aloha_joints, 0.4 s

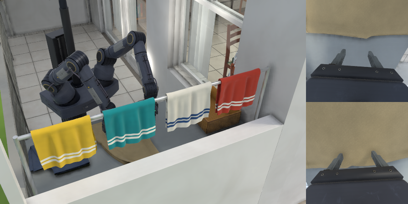R joints -22 55 -15 104 -15 28 125, 446 -107 838, -1 0 -100, 99 -15 -1, 90. L joints -9 53 1 80 -26 53 -83, 553 117 913, 0 0 -100, -94 34 0, 71. Torso joints 569. Base. Camera 1578 -907 2143, -56 57 -60, 72 70 0
[-0.162, 0.927, 0.015, 1.403, -0.451, 0.919, -1.452, 0.64, -0.378, 0.953, -0.263, 1.816, -0.268, 0.488, 2.180, 0.81, 0.569, 0.000, 0.000, 0.000]

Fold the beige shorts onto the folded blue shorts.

[-0.198, 0.994, 0.004, 1.424, -0.465, 0.847, -1.386, 0.67, -0.345, 0.928, -0.284, 1.821, -0.244, 0.492, 2.192, 0.72, 0.569, 0.000, 0.000, 0.000]
